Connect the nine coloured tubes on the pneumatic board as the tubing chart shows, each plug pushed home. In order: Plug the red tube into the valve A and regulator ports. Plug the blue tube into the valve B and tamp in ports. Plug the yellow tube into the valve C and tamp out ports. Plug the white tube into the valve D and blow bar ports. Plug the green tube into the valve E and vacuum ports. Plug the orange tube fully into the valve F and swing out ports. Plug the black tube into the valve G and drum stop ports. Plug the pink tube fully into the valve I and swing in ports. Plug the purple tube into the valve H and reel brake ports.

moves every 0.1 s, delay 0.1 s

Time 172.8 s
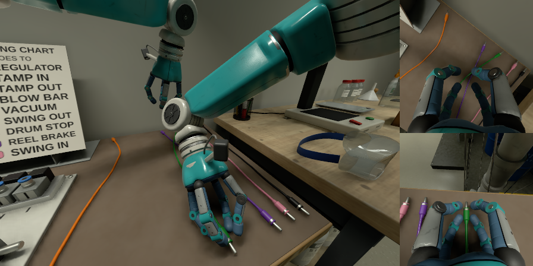C525 R509558281535564432416554508021t500482623i518500623m500517622r483500622e546483293 L469522353467593518477473594032t500522624i522500623m500477623r477500623e432471296 E500525

Rt500505500i495500500m500502501r498500501
Rt500505500i495500500
R501501497t500505500i495500500m500503500
Rt500505500i495500500
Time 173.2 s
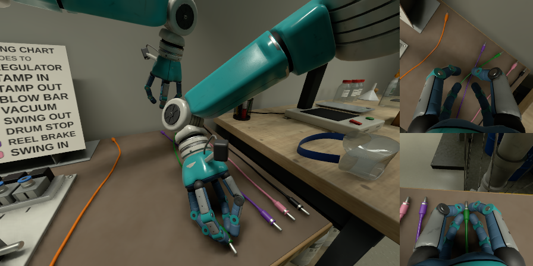C525 R509558281535564432416554508014t500488623i513500623m500516623r484500623e546483293 L469522353467593518477473594032t500522624i522500623m500477623r477500623e432471296 E500525

Rt500505500i494500500
Rt500505500i494500500
Rt500505500i494500500
Rt500502499i496500498m500499500r501500500
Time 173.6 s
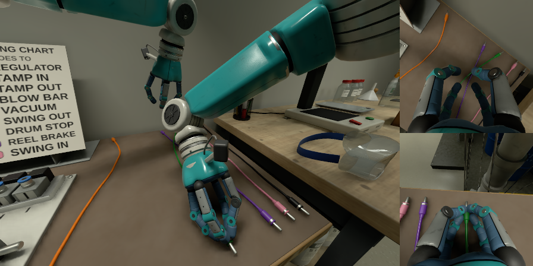C525 R509558281535565432416554508009t500493624i508500624m500516622r484500622e546483293 L469522353467593518477473594032t500522624i522500623m500477623r477500623e432471296 E500525

Rt500506496i489500493m500492497r508500497
Rt500511492i482500487m500485492r516500492
Rt500515489i478500483m500480488r521500488
Rm500481489
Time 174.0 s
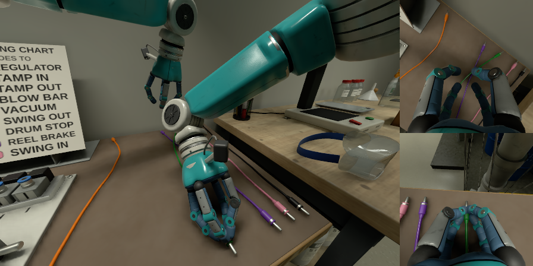C525 R509558281535565432416554508005t500495622i506500623m500514621r486500622e546483293 L469522353467593518477473594032t500522624i522500623m500477623r477500623e432471296 E500525

Rt500513491
Rt500512492i479500485r518500489
hold
hold
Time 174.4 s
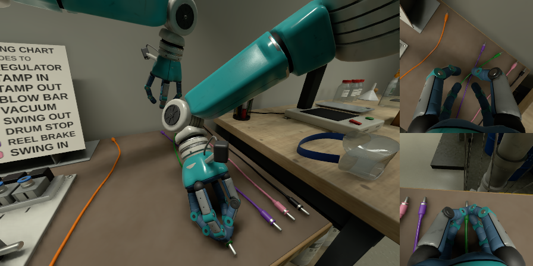C525 R509558281535565432416554508004t500497621i506500623m500514621r487500622e546483293 L469522353467593518477473594032t500522624i522500623m500477623r477500623e432471296 E500525

hold
hold
hold
R501499498
